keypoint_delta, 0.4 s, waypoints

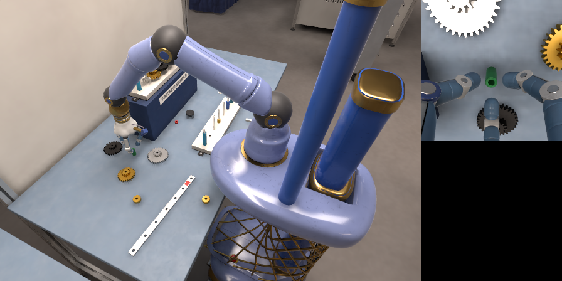R -330 766 721, 0 100 0, -81 0 -58, 30, tips 0 -23 146, 20 11 146, -20 11 147. Base. Camera 822, 0 71 70, 100 0 0

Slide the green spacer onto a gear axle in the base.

R499528502496500497503500503t500501500i500500500m500500500 B500500500
